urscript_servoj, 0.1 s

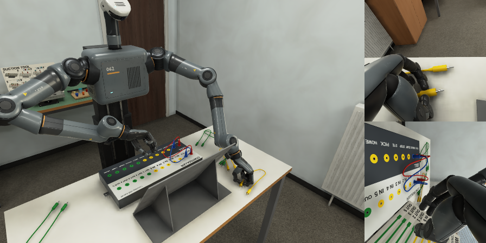R joints 39 75 -89 135 -20 -15 9, 384 -31 174, 70 25 -67, -34 94 0, 24, tips 17 26 123, 25 67 125, 6 67 125, -13 40 66. L joints 67 47 -122 66 31 -22 138, 676 298 0, 8 -26 -96, -82 -57 8, 0, tips 18 -34 107, 25 -57 108, 6 -45 65, -13 -42 58. Torso joints 758. Base. Camera 1104 -447 763, -68 57 -46, 63 77 2
servoj([0.6734, 1.3100, -1.5557, 2.3615, -0.3441, -0.2596, 0.1536]) # right
rq_move(191) # right
set_thumb([0.017, 0.026, 0.123]) # right
set_index([0.025, 0.067, 0.125]) # right
set_middle([0.006, 0.067, 0.125]) # right
set_ring([-0.013, 0.040, 0.066]) # right
servoj([1.1770, 0.8197, -2.1297, 1.1541, 0.5473, -0.3814, 2.4083]) # left
rq_move(255) # left
set_thumb([0.018, -0.034, 0.107]) # left
set_index([0.025, -0.057, 0.108]) # left
set_middle([0.006, -0.045, 0.065]) # left
set_ring([-0.013, -0.042, 0.058]) # left
set_torso([0.758])
set_base([0.000, 0.000, 0.0000])

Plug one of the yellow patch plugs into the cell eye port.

servoj([0.6702, 1.3055, -1.5545, 2.3562, -0.3462, -0.2588, 0.1534]) # right
set_index([0.025, 0.068, 0.124]) # right
set_ring([-0.013, 0.040, 0.067]) # right
servoj([1.1515, 0.8191, -2.1018, 1.1413, 0.5351, -0.3808, 2.3951]) # left
rq_move(254) # left
set_thumb([0.018, -0.037, 0.106]) # left
set_index([0.025, -0.053, 0.107]) # left
set_middle([0.006, -0.044, 0.066]) # left
set_ring([-0.013, -0.041, 0.059]) # left
set_torso([0.759])
set_base([0.000, 0.000, -0.0001])
